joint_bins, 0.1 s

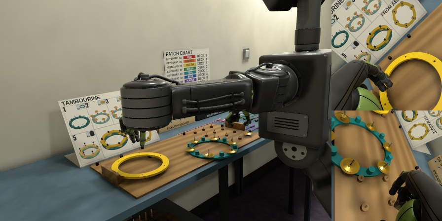R joints 92 77 -108 126 79 -40 2, 385 -232 64, 0 0 -100, 66 75 0, 30, tips 16 16 107, 16 78 108, 6 43 74, -10 40 66, -22 40 59. L joints 102 79 -103 121 71 -56 35, 452 311 141, 0 0 -100, -98 22 0, 37, tips 15 -21 124, 24 -73 125, 7 -73 125, -10 -40 66, -21 -39 60. Torso joints 396. Base. Camera -251 824 439, 71 -66 -22, -69 -72 -7

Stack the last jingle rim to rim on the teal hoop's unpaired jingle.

123 136 126 128 125 132 125 79 128 128 128 128 128 128 128 128 128 128 128 128 129 127 129 128 128 128 128 128 128 128 100 128 128 128 128 128 128 128 128 128 128 128 128 128 128 128 128 128 128 128
